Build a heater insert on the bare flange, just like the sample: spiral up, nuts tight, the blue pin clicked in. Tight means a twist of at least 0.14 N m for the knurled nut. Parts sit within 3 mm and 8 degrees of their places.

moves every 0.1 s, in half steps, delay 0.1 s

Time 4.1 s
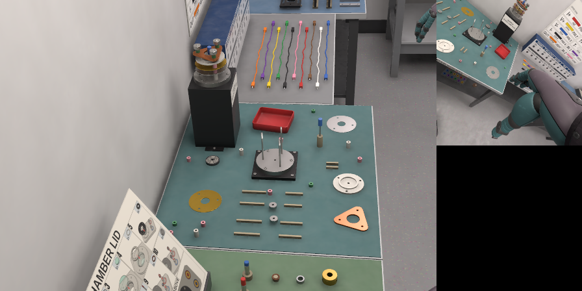C537 R644717654500600500403500524096t515488623i521606624m504606625r487607622l472604602e673628571

hold
B505500500
B517500500
B533500500
B546500500
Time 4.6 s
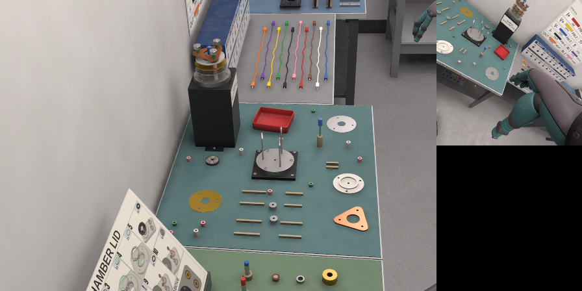C537 R639717655499600500403499524096t515488623i521606624m504606625r487607622l472604602e666628573

B554500500
B554500500
B546500501
B533500501
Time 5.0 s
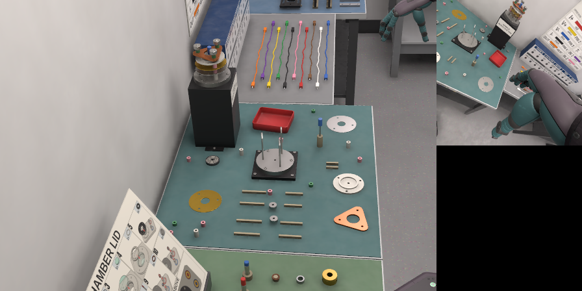C537 R615717661500600500403500524096t515488623i521606624m504606625r487607622l472604602e645628578

B518500500
hold
hold
hold
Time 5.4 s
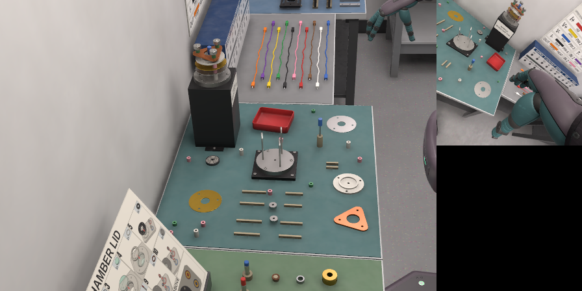C537 R612717662500600500403500524096t515488623i521606624m504606625r487607622l472604602e640628579

hold
hold
hold
hold
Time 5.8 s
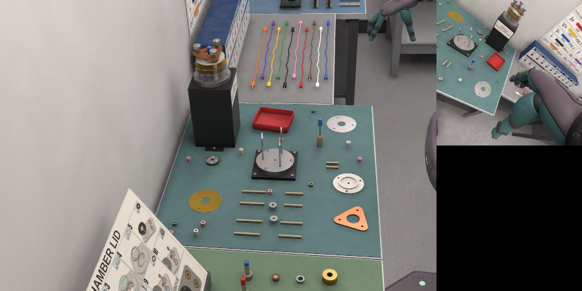C537 R611717662500600500403500524096t515488623i521606624m504606625r487607622l472604602e640628579

hold
Rm500498500
Ri498500500m500481499r500489501l500498501
Ri496500500m500456485r500458494l502476507
Ri495500500m502445462r502437467l506446496
Rm502459456r503449447l507439468
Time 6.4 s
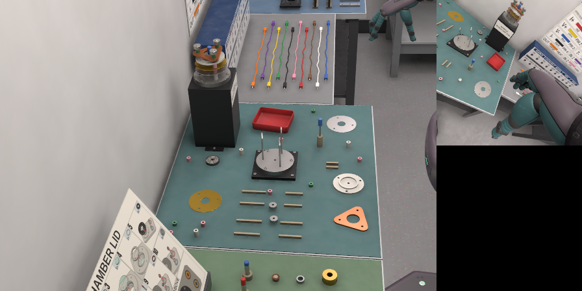C537 R611717662500600500403500524086t515488623i518605624m504573618r487578620l473590608e640628579

Ri498500500m502482469r502476456l505461455
Rl501489465
Rm500499493r500500496l500501483
Rt500501500i500499500r500501495
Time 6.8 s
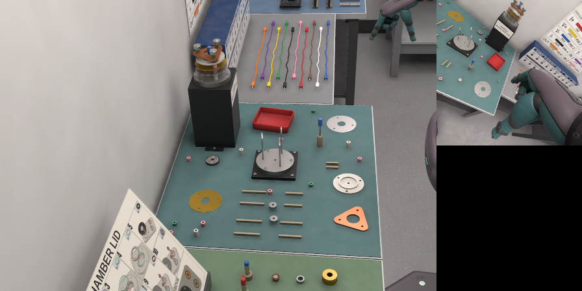C537 R611717662500600500403500524071t515488623i516605624m506544579r490539570l478539564e640628579

R495506496t500504501i500496501l501500497
R489514490t500513503i500487503m500500497l501500497
R476532478t500505501i500496501m500500499l500500499
R463548467
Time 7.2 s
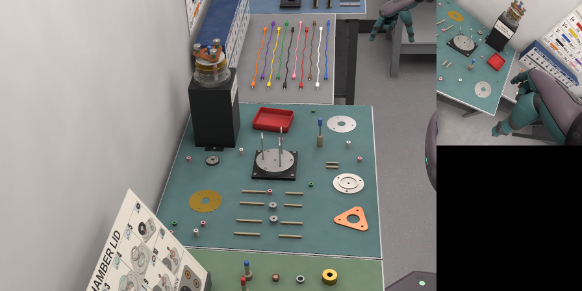C537 R610719661500600500403500524060t515495625i516597626m506544574r490540566l479539559e640628579

R451562459t500502499i500498499m500500501l500500501
R445570452t500505500i500495500
R444574450t500504500
R442576449t500506500i500494500
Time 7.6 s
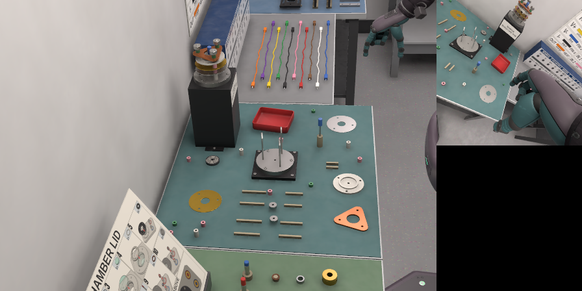C537 R601730654500600500403500524054t515499625i516594626m506544574r490540566l478539560e640628579

R441576451t500502500i500499500
R439576450t500509501i500491501m500500499r500500499l500500499
R440576448t500505500i500495500m501500500r500500501l501500500
R442576449t500510500i500490500
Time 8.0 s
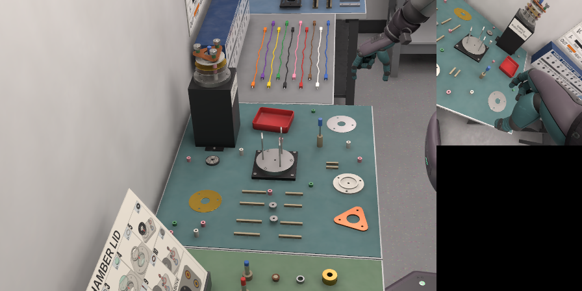C537 R591744645500600500403500524045t515505625i516587626m506544574r490540565l478539559e638629585

R446574450t500507499i500492499m500500501r500500501
R447570453t499508499i499490499
R457558461t500509500
R468544471t500508500i500495500
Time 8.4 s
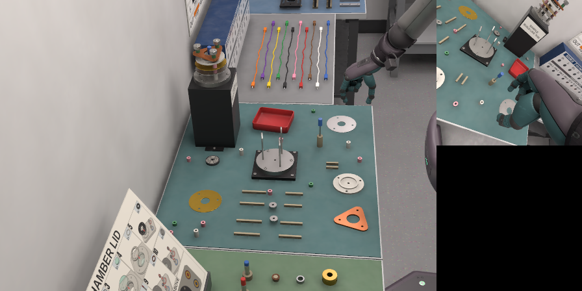C537 R580757636500600500403500524030t515515624i515576625m506544575r490540566l479539560e634631595

R481526482t500503500i500496500
Rt500503500
Rt500505499i500495499m500500499r500500499l500500499
Rt501514497i501486497m500500497r500500497l500500498
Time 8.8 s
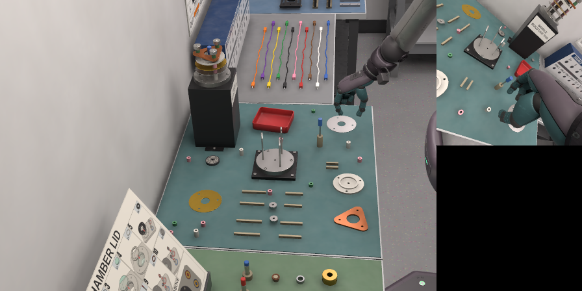C537 R577761633500600500403500524022t515521624i515572625m506543575r490540566l479539560e632632599

Rt500504500i500496500m500500499r500500499l500500499
Rt501508499i501492499m500500498r500500498l500500499
Rt499493502i499508502m500500502r500500502l500500501
hold
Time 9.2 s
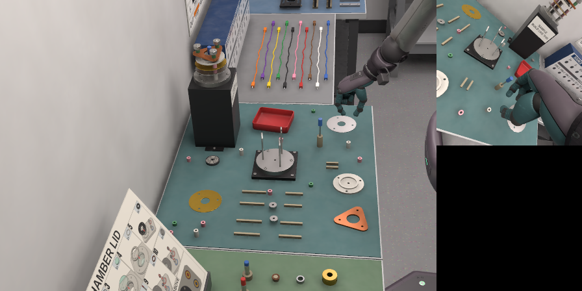C537 R577761633500600500403500524008t516530623i516563624m506543572r490540564l479539558e632632599

R502498501
hold
hold
hold
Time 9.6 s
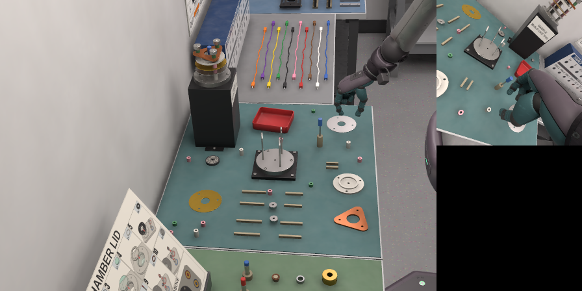C537 R577761633500600500403500524019t514523625i515571626m506543574r490540566l479539559e632632599

hold
R503504499500496500500
R503508499500490500500
R502518501500480500500
R502524501500472500500
R502532501500468500500
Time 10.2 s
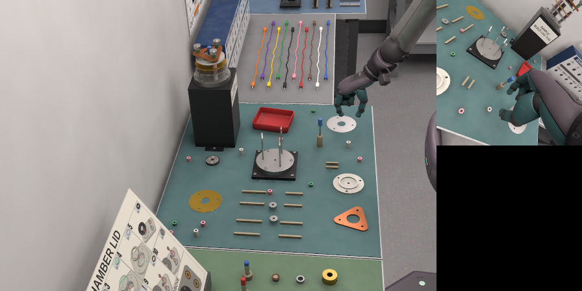C537 R577763633500600500401500516019t514523625i515571626m506543574r490540566l479539559e631634603

R503534499500464500500
R505536498500464500500
R504536499500462500500
R503536499500462500500
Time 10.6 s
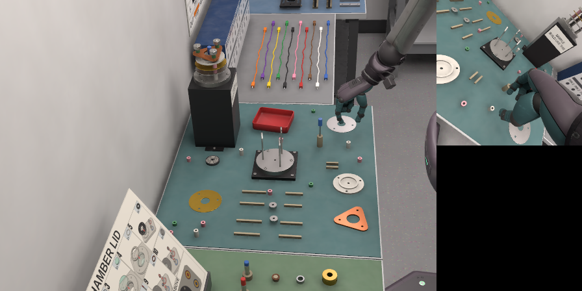C537 R578769633500600500400500495019t514523625i515571626m506543574r490540566l479539559e629638613

R503536499500462500500
R503536499500464500500
R503536499500464500500
R501534498500464500500
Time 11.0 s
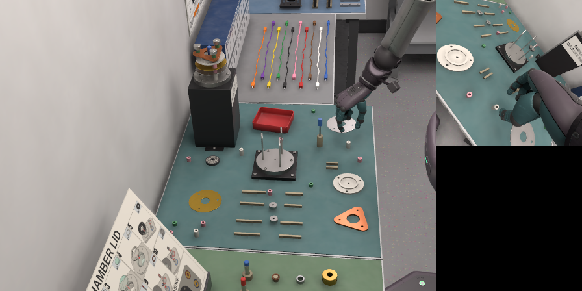C537 R578776633500600500404500472019t514523625i515571626m506543574r490540566l479539559e625644621

R503532499500466500500
R503524497500474500500
R503518497500482500500
R501508498500490500500
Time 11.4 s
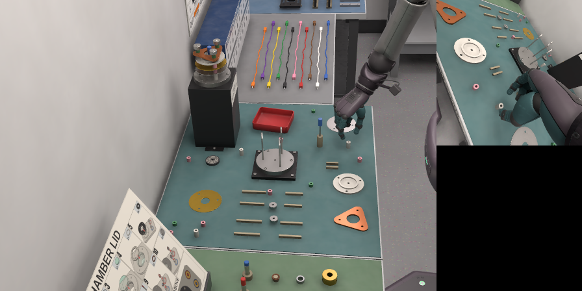C537 R578782633500600500411500454019t514523625i515571626m506543574r490540566l479539559e623648626

hold
hold
hold
hold
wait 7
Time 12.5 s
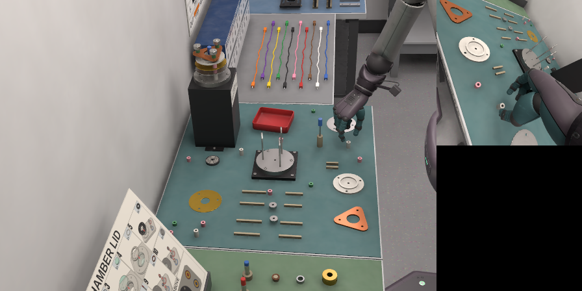C537 R578782633501600500413501451019t514523625i515571626m506543574r490540566l479539559e622649627

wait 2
R502506501
R502512505499500502500
R502520507
R501526509
R502528507
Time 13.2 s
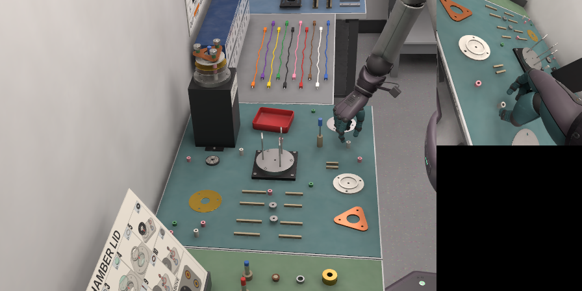C537 R578785634500600500413500451019t514523625i515571626m506543574r490540566l479539559e622651630

R501530503
R502524501
R502516501
R502508501
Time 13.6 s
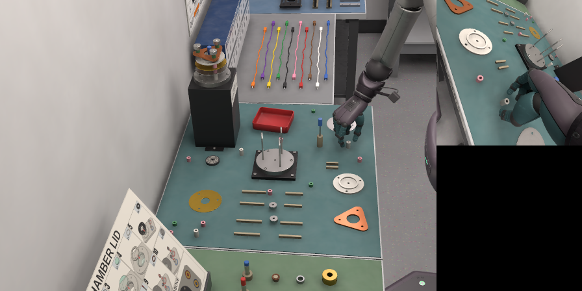C537 R578790635500600500413500451019t514523625i515571626m506543574r490540566l479539559e622655634

hold
hold
Rt501507500i500494500
hold
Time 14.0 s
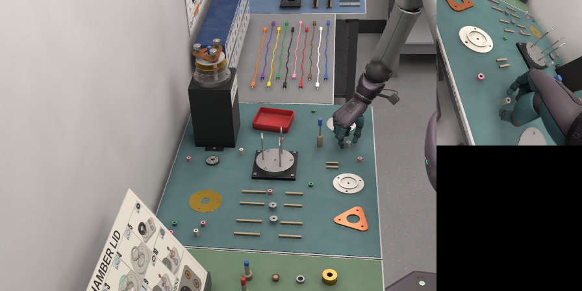C537 R578791635500600500413500451018t515524625i515570626m506543574r490540566l479539559e622656635

Rt500507500i500494500
Rt500505500i501494500
Rt500505500i501494500
Rt500505500i500494500
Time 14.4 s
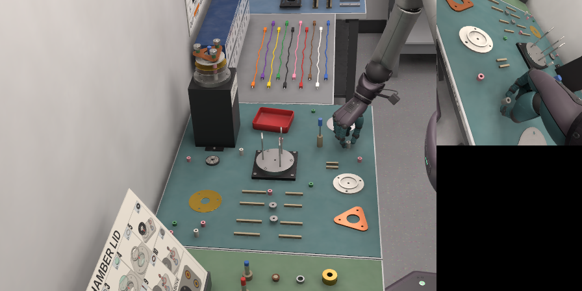C537 R578791635500600500413500451006t515532625i516562626m506543574r490540566l479539559e622656635

Rt500505500i500494500
Rt500506500i501494500
Rt500504499i501496499
Rt501509496i502491496m500500498r500500498l500500499
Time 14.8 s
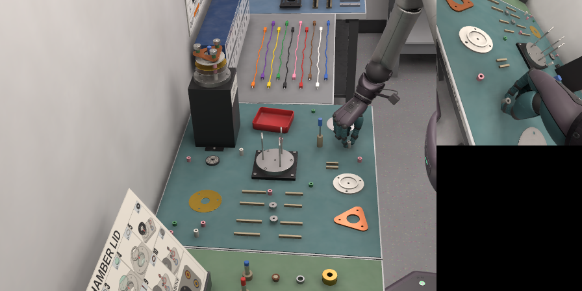C537 R578790635500600500413500451001t515535625i516559627m506543574r490540566l479539559e622655634

Rt501514494i502486494m500500497r500500497l501500497
Rt502515494i502486494m500500497
Rm500500497r500500497
Rm500500497r500500497l501501498
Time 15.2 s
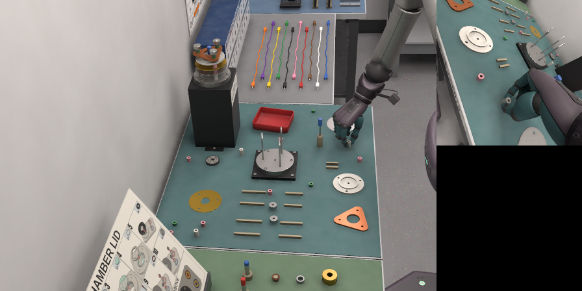C537 R578791635500600500413500451000t515536624i516558625m506544571r490540563l479539556e622656635

Ri502486495m500500497l501500498
Rm500500497r500500497l500500498
Rm500500497l500500498
hold
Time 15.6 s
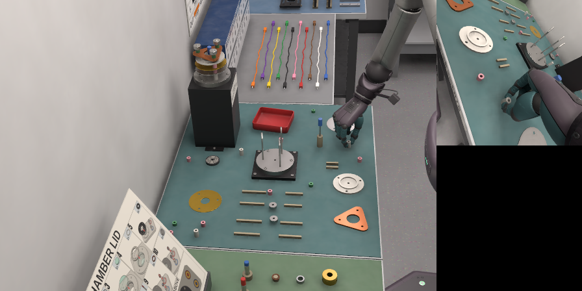C537 R578791635500600500413500451000t515536624i516558625m506544567r490540560l479540554e622656635

Rm500500497r500501497l500501498
R503492499
R501484498
R501468498m500501498r500501499l500501499
R499454497500502500500
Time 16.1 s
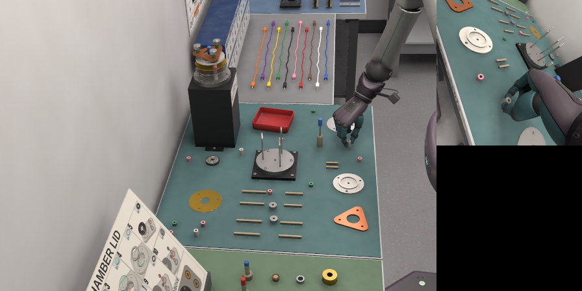C537 R578789635500600500413500451000t515536624i516558625m507544565r490541557l479541552e622654633

R496434494500506500500
R491418490500512500500r499501499
R483402488500518500500
R476394485500524500500
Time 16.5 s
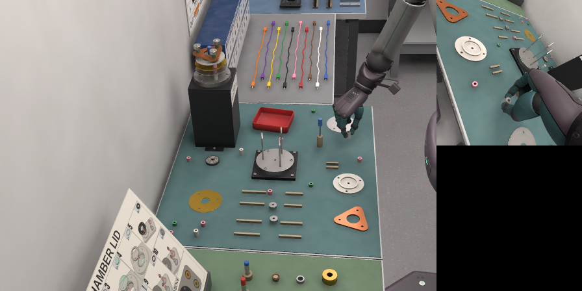C537 R577777634500600500410500456000t515536624i516558625m507545563r490542556l478541551e624644621

R464398483500526500500
R450412480500530500500
R427436480500532500500
R408460479500534500500
